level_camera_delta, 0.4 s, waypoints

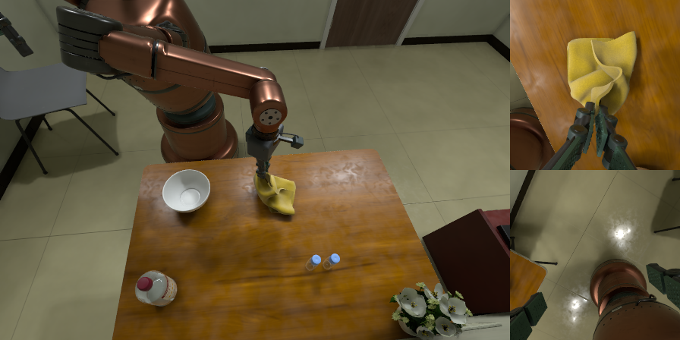R -614 348 608, 0 100 0, -77 0 63, 138. L 34 621 398, 0 100 0, -49 0 -87, 5. Camera 739, 1 84 54, 100 -1 0

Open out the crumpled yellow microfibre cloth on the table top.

R500500500500500500500 L456563518497499497495
